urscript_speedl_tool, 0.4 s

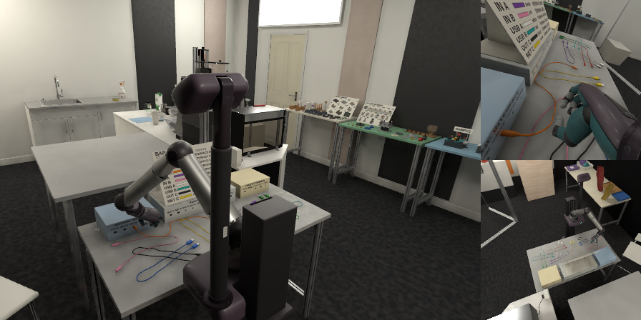R -394 801 1249, -16 93 32, 89 0 45, 8, tips 17 31 106, 18 64 108, 6 44 70, -10 40 61, -21 39 56. Base. Camera 901, 1 34 94, 100 -4 0

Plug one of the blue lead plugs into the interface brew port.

speedl(in_tool([-0.087, 0.129, -0.013, -0.41, 0.13, 1.01]), a=5)
rq_move(235)
set_thumb([0.000, 0.000, 0.000])
set_index([0.002, -0.003, 0.000])
set_middle([0.001, -0.001, 0.006])
set_ring([0.000, -0.001, 0.007])
set_little([0.000, 0.000, 0.002])
set_base([0.000, 0.000, 0.000])
